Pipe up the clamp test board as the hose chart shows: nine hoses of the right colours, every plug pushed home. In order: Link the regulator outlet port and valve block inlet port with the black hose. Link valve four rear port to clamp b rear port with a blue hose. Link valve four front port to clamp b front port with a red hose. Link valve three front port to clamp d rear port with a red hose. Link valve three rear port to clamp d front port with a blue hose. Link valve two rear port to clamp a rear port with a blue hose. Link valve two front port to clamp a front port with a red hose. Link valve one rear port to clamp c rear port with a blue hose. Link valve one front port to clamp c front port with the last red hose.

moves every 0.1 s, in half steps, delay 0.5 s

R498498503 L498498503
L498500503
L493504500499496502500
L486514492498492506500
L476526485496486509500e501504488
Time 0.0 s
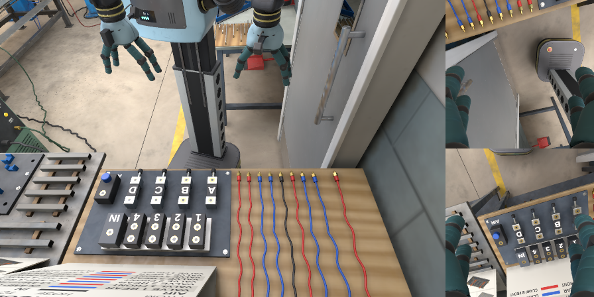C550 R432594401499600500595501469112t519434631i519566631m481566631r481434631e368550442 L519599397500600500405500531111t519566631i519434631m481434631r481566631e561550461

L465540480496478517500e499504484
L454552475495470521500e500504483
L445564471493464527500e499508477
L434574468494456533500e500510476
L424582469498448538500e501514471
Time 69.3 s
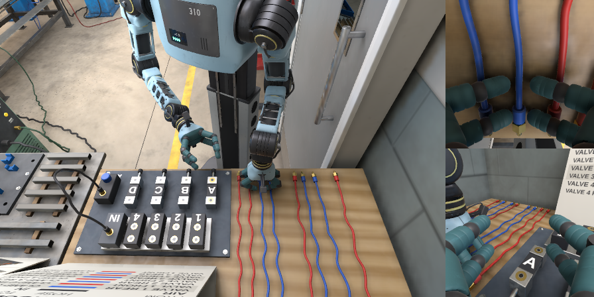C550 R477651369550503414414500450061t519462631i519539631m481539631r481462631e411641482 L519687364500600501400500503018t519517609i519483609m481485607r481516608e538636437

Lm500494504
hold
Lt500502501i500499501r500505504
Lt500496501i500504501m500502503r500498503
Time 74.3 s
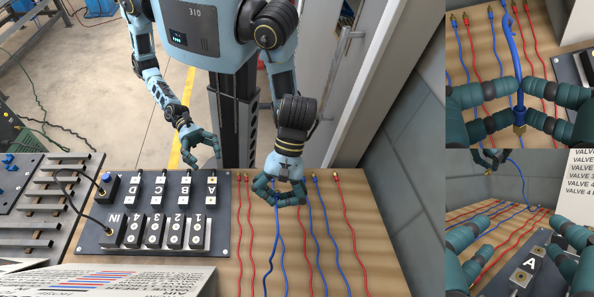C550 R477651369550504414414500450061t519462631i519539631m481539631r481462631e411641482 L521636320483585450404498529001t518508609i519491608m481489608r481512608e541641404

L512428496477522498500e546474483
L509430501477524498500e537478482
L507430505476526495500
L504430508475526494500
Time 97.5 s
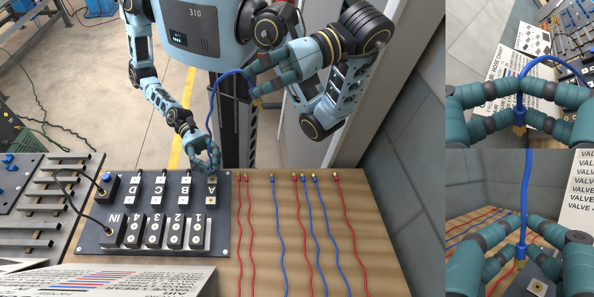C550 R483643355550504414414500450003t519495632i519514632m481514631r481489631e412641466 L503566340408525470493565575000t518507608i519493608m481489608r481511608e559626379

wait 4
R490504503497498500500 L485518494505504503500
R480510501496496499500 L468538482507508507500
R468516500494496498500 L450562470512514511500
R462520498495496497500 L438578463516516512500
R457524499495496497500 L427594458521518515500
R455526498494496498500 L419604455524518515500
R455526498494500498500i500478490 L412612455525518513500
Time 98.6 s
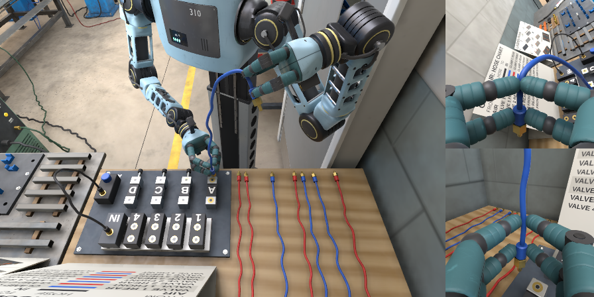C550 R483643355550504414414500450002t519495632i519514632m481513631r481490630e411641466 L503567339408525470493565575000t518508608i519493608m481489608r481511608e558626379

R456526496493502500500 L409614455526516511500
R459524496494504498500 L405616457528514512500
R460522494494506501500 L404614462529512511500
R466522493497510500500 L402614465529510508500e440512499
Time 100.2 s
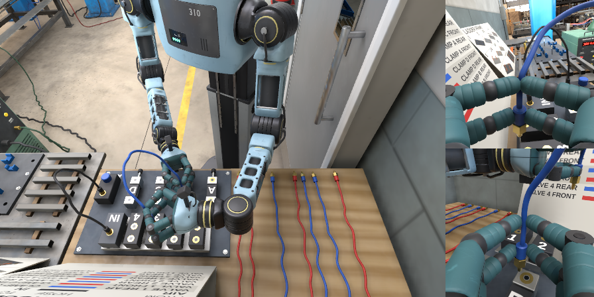C550 R460657349537496407407494463002t519495632i519514631m481513631r481490631e420643473 L443636316400503504505513599000t518508608i519493608m481489608r481511608e522638386

R500500500 L466528503503496500500
L479516502
hold
hold
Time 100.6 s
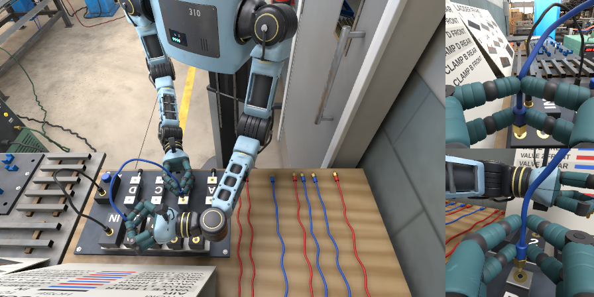C550 R459659348527498404404492473002t519495632i519514632m481513631r481490631e430643474 L430648315400502503503504600000t518508608i519493608m481489608r481511608e513636384

hold
hold
hold
L502498501
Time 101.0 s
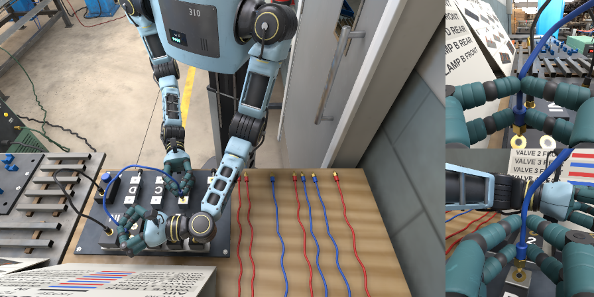C550 R459659347522499403403492478002t519495632i519514631m481513631r481490631e433642474 L422655315400502500500500600000t518508608i519493608m481489608r481511608e509635383

hold
L502498501
L502498501
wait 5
R502502501502500501500
R502506501503500500500
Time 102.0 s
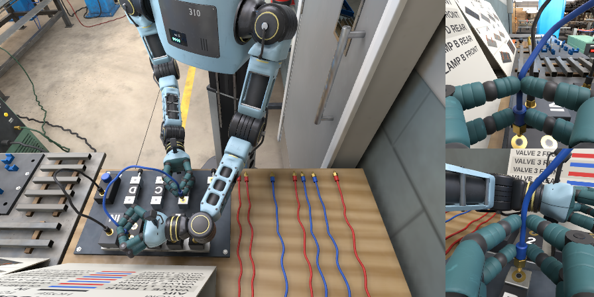C550 R459659347522499403403492478002t519495632i519513631m481513631r481490631e433642474 L422655315400502500500500600000t518507608i519493608m481489608r481511608e509635382

R502508501
R500508503
R500506503
R500508503
R500508503
R500508503
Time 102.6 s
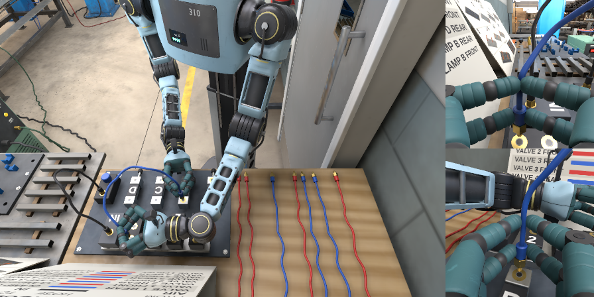C550 R459660347522500403403492478002t519495632i519513631m481513631r481490631e433642474 L422655315400502500500500600000t518507608i519493608m481489608r481511608e509635382

hold
hold
hold
L502502501498500499500t500493495i500509493m500510493r500490493
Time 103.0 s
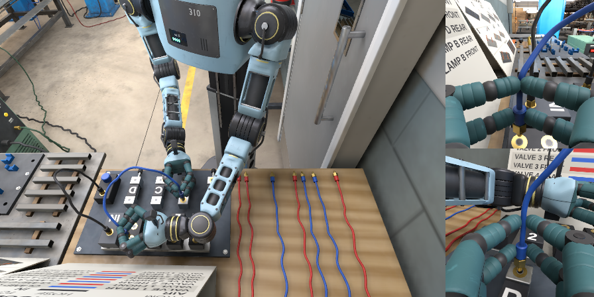C550 R459661347522500403403493478002t519495632i519513631m481513631r481490631e434642474 L422655315400502500500500600000t518507608i519493608m481489608r481511608e509635382

L503504502t500494496i500507495m500508495r500492495
L503506502t500495497i500505496m500507496r500493496
L500506503t500496498i500504497m500506497r500494497
L500506503m500505497r500495497
L499506502t500497498i500504498
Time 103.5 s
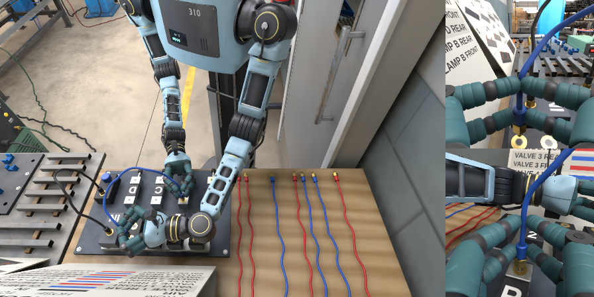C550 R459662347522500403403493478002t519495632i519513631m481513631r481490630e434642474 L422655315400502500500500600000t518507608i519493608m481489608r481511608e509635382

L502506501i500503498m500504497r500496498
L500506503
L500506503i500503498
L499506502
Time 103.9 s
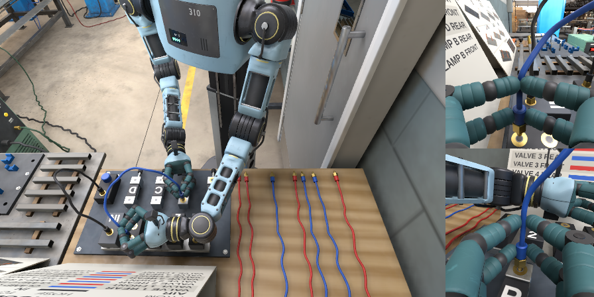C550 R459662347522500403403493478002t519495632i519513631m481513631r481490630e434642474 L422656315400503500500501600000t518507609i519492608m481488609r481512609e509635382

Lt500498498
Lr500497498
L502502501
hold
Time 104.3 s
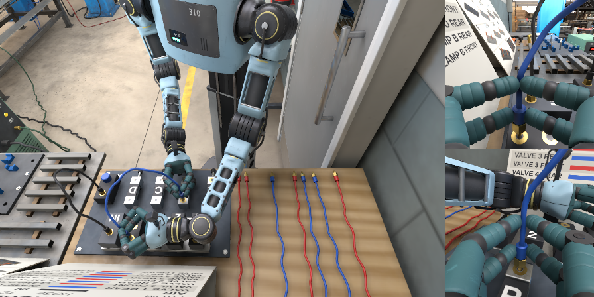C550 R459662347522500403403493478002t519495632i519513631m481513631r481490630e434642474 L422657315400502500500501600000t519507609i519492608m481487609r481512609e508634382

hold
L500500503
hold
R499502502t500523486i500469482m500470483r500529483 L500502503t500494496i500508495m500509494r500492495
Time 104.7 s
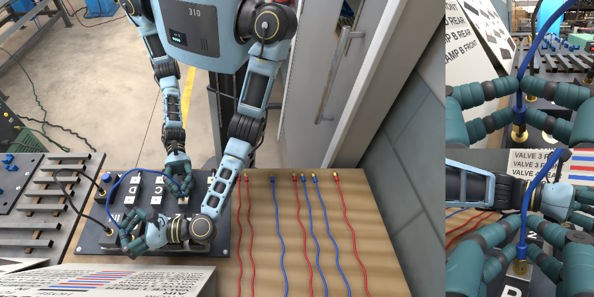C550 R459662347522500403403492478002t519495632i519513631m481513631r481490630e434642474 L422658315400502500500501600000t519508609i519491609m481487609r481512609e508634381

R500504503t500530479i500459471m500461473r500538472 L499504502t500490492i500514489m500515488r500485489
R500508503t500531478i500459470m500460472 L499508502t500487489i500518483m500520482r500480483
R500512503r500538471 L500510503r500481483
R499514502 L500514503t500487489i500518483
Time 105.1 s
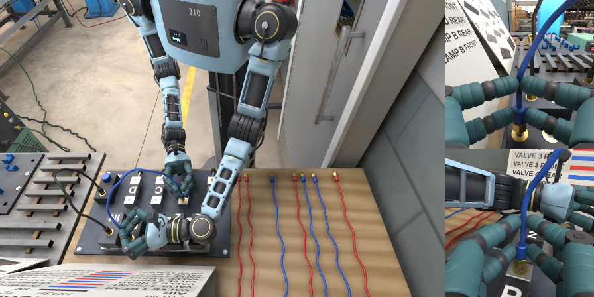C550 R459662347522500403403492478002t519495632i519513631m481513631r481490630e434642474 L422658315400503500500501600000t519508609i519491609m481487609r481512609e508634381

R499518502e514500498 L499518502
R499520502e514498498 L497520500
R499524502e512500496 L497524500501500498500
R500526500e507500497 L497524500
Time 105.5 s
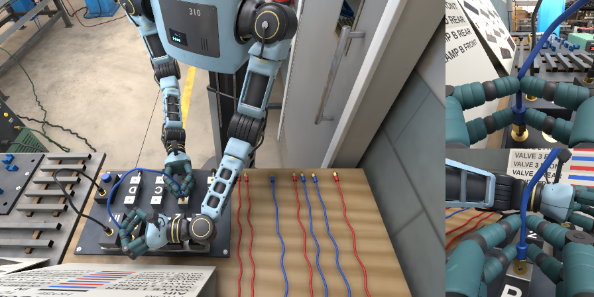C550 R459662347522500403403492478001t519496632i519513631m481513631r481491630e434642474 L422659315400503500500501600000t519507609i519493608m481488609r481511608e508634381

R498526499e504502498 L498524499
Re502500501 L498518499
hold
R497514500 L497514500
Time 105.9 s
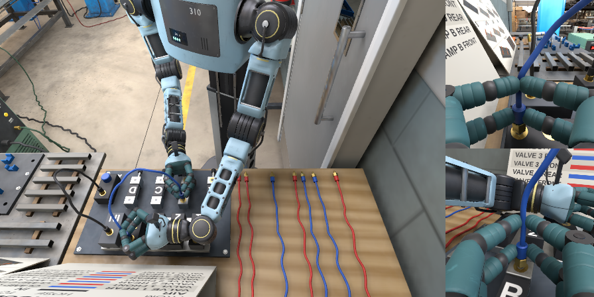C550 R459663347522499403403492478001t519496632i519513631m481513631r481491630e436642473 L422660315400502500500501600000t519507608i519493608m481489609r481510608e507633380

R497508500r500537472 L497508500
R497504500 L497502500
R497500500 L497500500
L497498500
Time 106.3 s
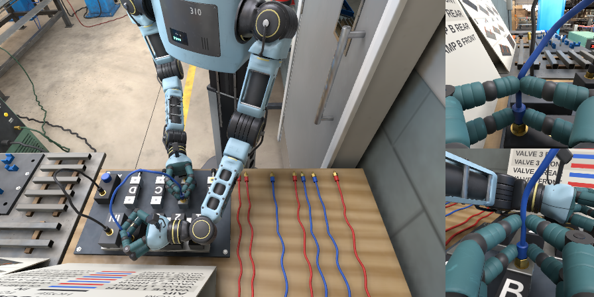C550 R459665348522498403403492478001t519496632i519513631m481514631r481491630e437642472 L422661315400503500500502600000t519507608i519493608m481488609r481510608e507633379

Rm500460471
hold
hold
Rt500526482i500463475m500464476r500533476 Lt500489490i500516485m500518484r500484486
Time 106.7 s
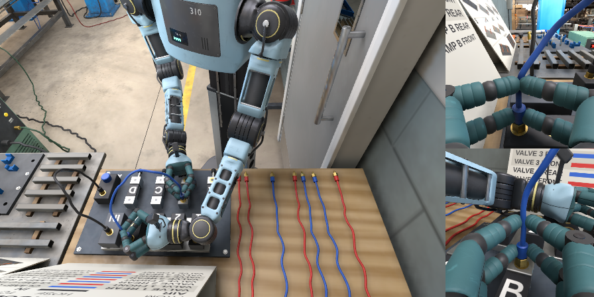C550 R459665348522499403403492478001t519496632i519513631m481514631r481491630e436642473 L422661315400504500500501600000t519507608i519493608m481489609r481510608e507633380

Rt500504495i500485492m500485492r500511493 Lt500498495i500506493m500509492r500493493
Rt500477500i500514500m500514500r500482501 Lt500508500i500493500m500497499r500504500
Rt500471500i500526501m500524501r500471501 Lt500512501i500488501m500493500r500508501
R500500503t500468499i500531500m500528500r500469500 Lt500512502i500487502m500492501r500509502
Rt500482499i500520500m500518500r500481500 Lt500507501m500493501r500508502
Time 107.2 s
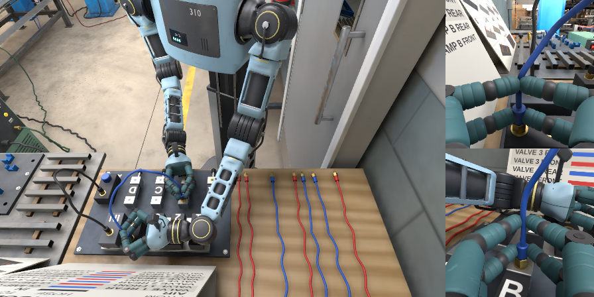C550 R459664347522500403403493478001t519496632i519513631m481514631r481491630e436642473 L422661315400504500500501600000t519507608i519493608m481489609r481510608e508634381

Rt500493499i500507499m500507499r500493499 Lt500502500i500497500m500497500r500503501
Rm500501500r500499500
Rt500501500i500499500 Lt500499500i500501500m500501500r500499500
L500500503
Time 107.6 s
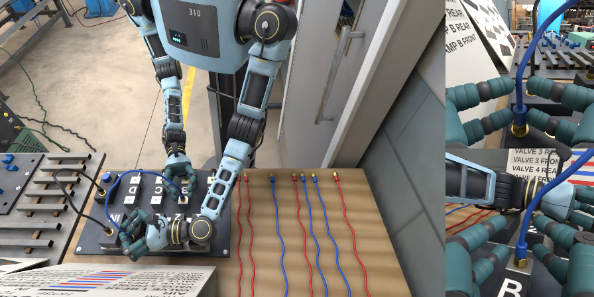C550 R459665347522500403403493478038t519473632i519527631m481527631r481473631e436642473 L422661315400503500500501600014t519516609i519486608m481485608r481515608e508633381

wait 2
R500496503 L509494501
R499490504 L523486502500500497500
R500482507 L540480502501498491500
R500478510 L550476501502496484500
R498476513 L556474500503494475500
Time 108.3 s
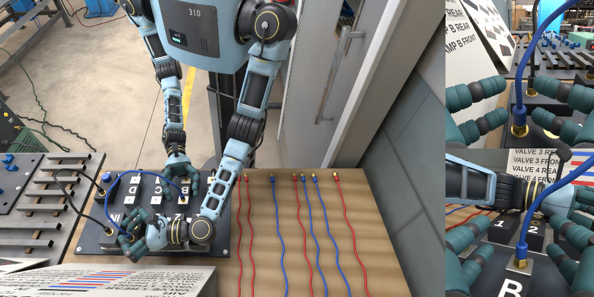C550 R459665347522500403403493478061t519462631i519539631m481539631r481461631e436642474 L422661315400503500500501600022t519519609i519481609m481481609r481519609e507633381

R496476519 L560474501506492467500
R495478524500500500500 L562476499508488461500
R498480528 L560478501508484457500
R496482529 L560484501508480454500
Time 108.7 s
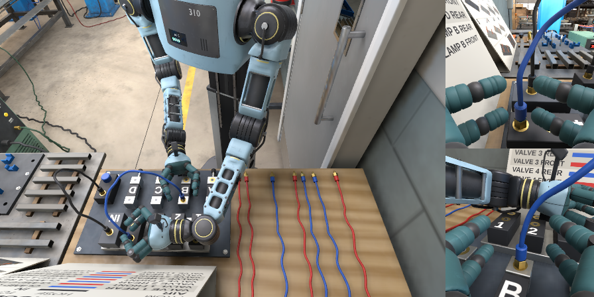C550 R459663348522500403403493478061t519462631i519539631m481539631r481461631e435642474 L425659315400505500500501600022t519519609i519481609m481481609r481519609e510635382

R500484532501498498500 L560488501510476455500
R500486534 L560492501512472455500
R500488534503496500500 L561498504514468456500
R502492536 L561500507514464456500
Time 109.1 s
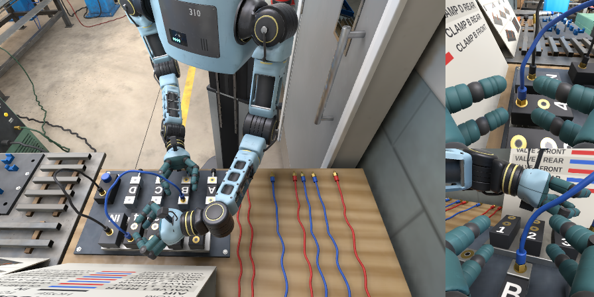C550 R458659350522501403403493478061t519462631i519539631m481539631r481461631e433642478 L435656314403523495495498600022t519519609i519481609m481481609r481519609e520639387

R502492536503496500500 L565504512514460459500
R506494536503496500500 L567506516517456463500
R508496537503494500500 L569510520517452466500
R511498537504494498500 L570514525519450469500
